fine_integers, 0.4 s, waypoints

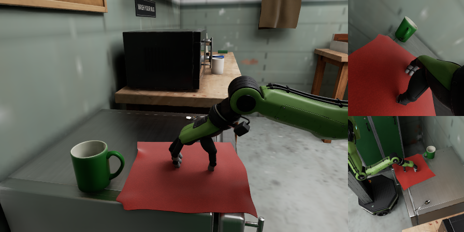R 438 -226 15, 0 -12 -99, 100 -5 1, 70, tips 16 4 124, 21 89 125, 4 89 125, -13 90 122. Camera 389 282 354, 18 -91 -37, -98 -19 -2
43824,-22567,1471,22125,21029,-1185,7023,1553,387,12412,2091,8924,12528,372,8897,12486,-1253,8994,12167

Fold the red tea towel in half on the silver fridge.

43864,-22164,1152,22081,21041,-1155,6830,1991,549,12415,2073,9014,12511,370,8818,12465,-1283,9001,12200
